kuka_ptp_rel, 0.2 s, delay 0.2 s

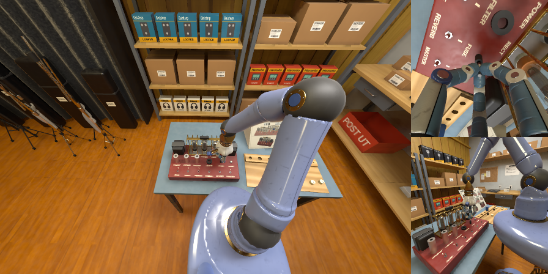R joints 25 28 39 130 -32 30 38, 400 58 112, 1 3 -100, 100 0 1, 1, tips 0 -9 146, 8 4 146, -7 4 146. Torso joints 597. Base. Head 0 52. Camera 15 151 795, 61 0 -79, 0 -100 0

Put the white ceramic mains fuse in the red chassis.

PTP_REL {A1 -0.78, A2 0.61, A3 -0.89, A4 0.04, A5 -0.77, A6 -0.69, A7 0.68}
GRIP(0.3)
